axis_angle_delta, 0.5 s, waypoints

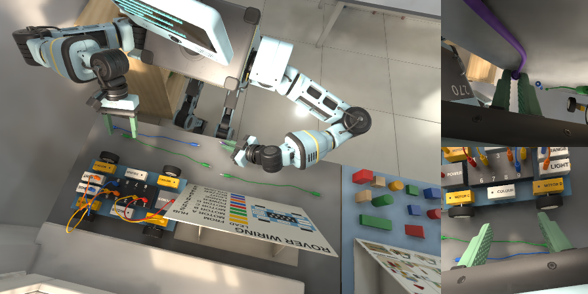R 500 -118 904, 50 13 -86, 24 -97 0, 65. L 352 185 735, -21 -81 -55, 97 -25 0, 12. Base. Camera 713 252 1565, -38 -9 -92, -34 94 5

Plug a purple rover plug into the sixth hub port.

right position: 0.0 0.0 0.0
left position: 1.6 -1.1 6.7; rotation: 0.97 -0.23 0.05 1.7; gripper: 0.0
base: 0.0 0.0 0.0
